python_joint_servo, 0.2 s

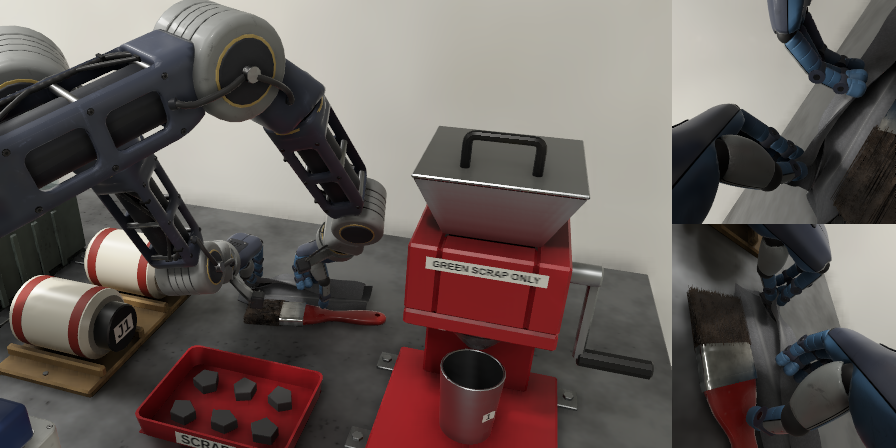R joints 31 66 5 78 -125 -42 57, 762 -310 33, 2 0 -100, 64 77 2, 48, tips 13 9 104, 18 70 105, 3 70 106, -11 70 102. L joints -49 72 -13 86 -124 43 161, 778 -199 38, 49 9 -87, -87 7 -49, 0, tips 12 -31 105, 18 -43 106, 3 -43 106, -10 -38 102. Torso joints 666. Camera -31 -596 580, 85 27 -45, 30 -95 1
right.servo_j([0.537, 1.157, 0.082, 1.355, -2.188, -0.725, 0.989])
right.gripper.move(0.048)
right.move_thumb(0.013, 0.009, 0.104)
right.move_index(0.018, 0.070, 0.105)
right.move_middle(0.003, 0.070, 0.106)
right.move_ring(-0.011, 0.070, 0.102)
left.servo_j([-0.855, 1.248, -0.229, 1.505, -2.163, 0.747, 2.808])
left.gripper.move(0.000)
left.move_thumb(0.012, -0.031, 0.105)
left.move_index(0.018, -0.043, 0.106)
left.move_middle(0.003, -0.043, 0.106)
left.move_ring(-0.010, -0.038, 0.102)
torso.move(0.666)

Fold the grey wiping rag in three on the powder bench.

right.move_ring(-0.010, 0.070, 0.102)
left.servo_j([-0.859, 1.237, -0.230, 1.514, -2.156, 0.744, 2.795])
left.gripper.move(0.008)
left.move_thumb(0.013, -0.026, 0.104)
left.move_index(0.018, -0.053, 0.106)
left.move_middle(0.003, -0.054, 0.106)
left.move_ring(-0.011, -0.051, 0.102)
